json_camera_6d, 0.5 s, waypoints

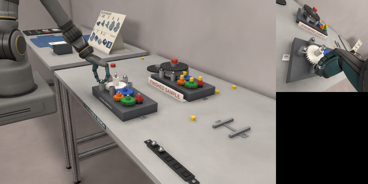R -154 -52 1049, 0 92 40, 98 8 -19, 15, tips 13 25 105, 17 53 106, 3 51 106. Base. Camera 457, 0 -92 -40
{"arm": {"position": [-0.154, -0.052, 1.049], "rotation": [0.204, -0.388, 0.899, 0.979, 0.082, -0.187], "gripper": 0.015, "thumb": [0.013, 0.025, 0.105], "index": [0.017, 0.053, 0.106], "middle": [0.003, 0.051, 0.106]}, "base": [0.000, 0.000, 0.000]}

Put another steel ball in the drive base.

{"arm": {"position": [-0.154, -0.052, 1.049], "rotation": [0.204, -0.388, 0.899, 0.979, 0.082, -0.187], "gripper": 0.037, "thumb": [0.013, 0.014, 0.105], "index": [0.017, 0.064, 0.106], "middle": [0.003, 0.064, 0.106]}, "base": [0.000, 0.000, 0.000]}
